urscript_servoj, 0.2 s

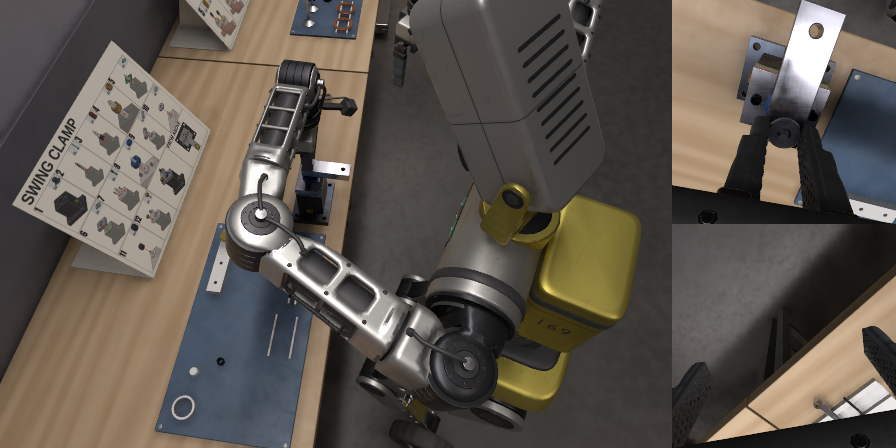R joints 0 103 20 121 -68 100 -130, 309 -360 234, 0 0 -100, 25 97 0, 110. L joints 102 -4 -95 72 -77 88 -82, 429 -95 158, 0 -1 -100, -38 92 -1, 23. Torso joints 346. Base. Camera 108 393 898, 24 -44 -87, -90 -44 -2
servoj([0.0026, 1.7981, 0.3524, 2.1197, -1.1843, 1.7424, -2.2638]) # right
rq_move(0) # right
servoj([1.7761, -0.0745, -1.6525, 1.2584, -1.3434, 1.5370, -1.4278]) # left
rq_move(203) # left
set_torso([0.346])
set_base([0.000, 0.000, 0.0000])

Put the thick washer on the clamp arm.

servoj([1.7661, -0.0737, -1.6593, 1.2629, -1.3510, 1.5273, -1.4256]) # left
rq_move(255) # left
set_base([0.000, 0.000, 0.0001])
